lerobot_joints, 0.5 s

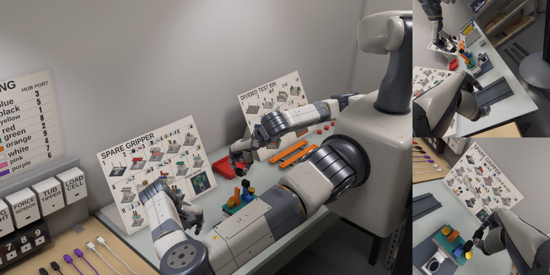R joints 64 28 -82 113 32 -81 70, 506 -11 210, 1 0 -100, 97 25 1, 9, tips 18 30 124, 15 62 125, 7 45 63, -10 42 56, -22 41 51. L joints 25 71 -40 108 103 -64 -66, 415 296 169, 0 0 -100, -9 100 0, 25, tips 15 -19 124, 15 -74 125, 6 -44 74, -10 -40 66, -21 -39 60. Torso joints 817. Base. Camera -325 947 1059, 63 -60 -50, -69 -72 0
{"right_j1.pos": 64.0, "right_j2.pos": 27.7, "right_j3.pos": -81.8, "right_j4.pos": 113.4, "right_j5.pos": 32.4, "right_j6.pos": -81.3, "right_j7.pos": 69.6, "right_grip.pos": 9, "right_thumb_x.pos": 17.6, "right_thumb_y.pos": 30.1, "right_thumb_z.pos": 123.9, "right_index_x.pos": 15.3, "right_index_y.pos": 62.3, "right_index_z.pos": 125.0, "right_middle_x.pos": 6.6, "right_middle_y.pos": 44.8, "right_middle_z.pos": 63.0, "right_ring_x.pos": -10.0, "right_ring_y.pos": 41.7, "right_ring_z.pos": 56.3, "right_little_x.pos": -21.7, "right_little_y.pos": 41.5, "right_little_z.pos": 51.3, "left_j1.pos": 25.2, "left_j2.pos": 70.8, "left_j3.pos": -40.3, "left_j4.pos": 107.6, "left_j5.pos": 102.6, "left_j6.pos": -63.8, "left_j7.pos": -65.6, "left_grip.pos": 26, "left_thumb_x.pos": 15.1, "left_thumb_y.pos": -19.2, "left_thumb_z.pos": 124.1, "left_index_x.pos": 15.2, "left_index_y.pos": -74.4, "left_index_z.pos": 125.2, "left_middle_x.pos": 6.3, "left_middle_y.pos": -43.6, "left_middle_z.pos": 74.2, "left_ring_x.pos": -9.7, "left_ring_y.pos": -40.4, "left_ring_z.pos": 66.4, "left_little_x.pos": -21.4, "left_little_y.pos": -38.9, "left_little_z.pos": 60.0, "t1.pos": 817.0, "forward.pos": 0.0, "left.pos": 0.0, "turn_left.pos": 0.0}

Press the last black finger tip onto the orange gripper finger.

{"right_j1.pos": 61.1, "right_j2.pos": 16.9, "right_j3.pos": -83.2, "right_j4.pos": 111.0, "right_j5.pos": 26.1, "right_j6.pos": -96.4, "right_j7.pos": 85.4, "right_grip.pos": 0, "right_thumb_x.pos": 18.6, "right_thumb_y.pos": 62.1, "right_thumb_z.pos": 109.9, "right_index_x.pos": 21.2, "right_index_y.pos": 30.3, "right_index_z.pos": 109.4, "right_middle_x.pos": 6.6, "right_middle_y.pos": 44.8, "right_middle_z.pos": 62.9, "right_ring_x.pos": -9.9, "right_ring_y.pos": 42.8, "right_ring_z.pos": 55.3, "right_little_x.pos": -21.0, "right_little_y.pos": 40.6, "right_little_z.pos": 51.9, "left_j1.pos": 25.1, "left_j2.pos": 70.7, "left_j3.pos": -40.3, "left_j4.pos": 107.6, "left_j5.pos": 102.6, "left_j6.pos": -63.7, "left_j7.pos": -65.6, "left_grip.pos": 26, "left_thumb_x.pos": 15.2, "left_thumb_y.pos": -18.8, "left_thumb_z.pos": 124.1, "left_index_x.pos": 15.2, "left_index_y.pos": -74.4, "left_index_z.pos": 125.1, "left_middle_x.pos": 6.2, "left_middle_y.pos": -43.7, "left_middle_z.pos": 73.7, "left_ring_x.pos": -9.8, "left_ring_y.pos": -40.5, "left_ring_z.pos": 65.9, "left_little_x.pos": -21.5, "left_little_y.pos": -38.7, "left_little_z.pos": 59.3, "t1.pos": 817.8, "forward.pos": 0.0, "left.pos": 0.0, "turn_left.pos": 0.0}
